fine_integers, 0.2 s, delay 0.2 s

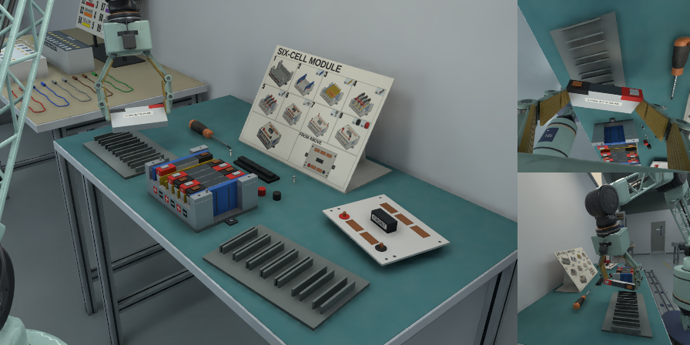R 628 -569 124, -32 10 -94, -32 -95 1, 147. Camera -680 3 668, 71 -53 -46, -60 -80 0
62821,-56895,12357,-30082,5041,5171,14730

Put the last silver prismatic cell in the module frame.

62202,-59718,13282,-29595,11488,-1194,12962
